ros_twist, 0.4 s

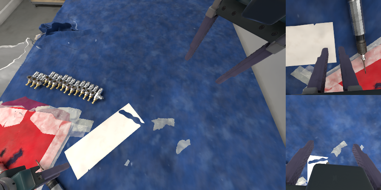R 345 53 1052, 0 0 -100, 0 -100 0, 80. L -130 130 876, -1 0 -100, -100 3 1, 21. Camera 137 42 1239, 24 27 -93, 75 -66 0

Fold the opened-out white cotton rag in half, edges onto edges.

right_twist: {linear: {x: 0.000, y: 0.000, z: 0.000}, angular: {x: 0.00, y: 0.00, z: 0.00}}
right_gripper: {position: 0.080}
left_twist: {linear: {x: 0.012, y: -0.001, z: -0.081}, angular: {x: 0.00, y: 0.00, z: 0.00}}
left_gripper: {position: 0.021}
